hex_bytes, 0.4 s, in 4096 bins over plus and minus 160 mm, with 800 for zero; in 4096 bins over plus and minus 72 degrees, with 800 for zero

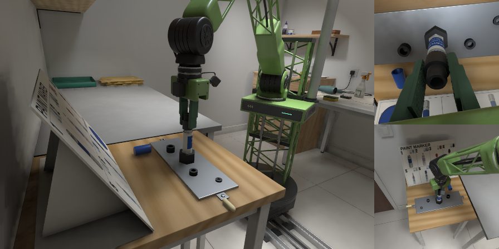R 10 221 597, 0 100 -1, 62 -1 -79, 30. Base. Camera 1139, 1 34 94, 100 -3 0

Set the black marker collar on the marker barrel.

8028008398057FD9EDCF1800800800
